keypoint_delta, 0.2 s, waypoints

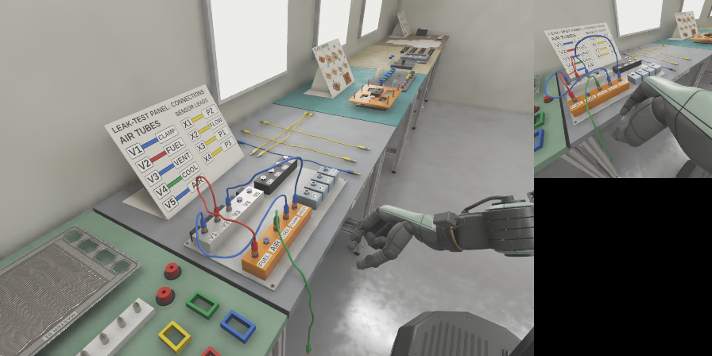R 184 466 428, -65 75 -8, -12 0 99, 17, tips 19 31 149, 20 81 150, 8 53 89, -13 48 80. Base. Camera 1410, -1 55 84, 100 2 0

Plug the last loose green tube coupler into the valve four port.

R493548508518510486510510485t500500500i500500500m500500500r500500500 B500500500
